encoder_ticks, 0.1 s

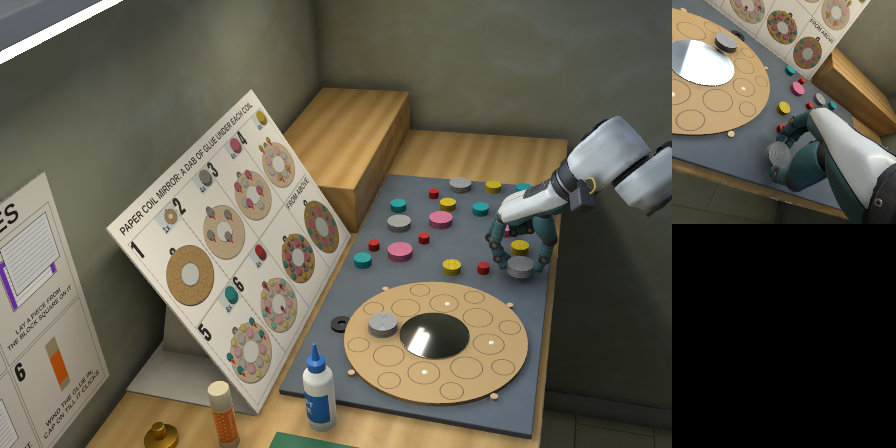R joints -43 59 118 4 -44 71, 300 -429 40, 0 0 -100, 93 -35 0, 34, tips 14 21 124, 24 70 125, 6 70 125, -10 41 56, -22 41 51. Torso joints 405. Base. Camera 465 486 684, 10 -84 -53, -99 -8 -7
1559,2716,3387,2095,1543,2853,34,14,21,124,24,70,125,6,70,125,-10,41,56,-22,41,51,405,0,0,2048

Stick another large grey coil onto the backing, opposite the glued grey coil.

1520,2790,3407,2088,1584,2890,19,15,33,122,23,64,124,6,65,124,-10,43,56,-21,41,51,405,0,0,2048
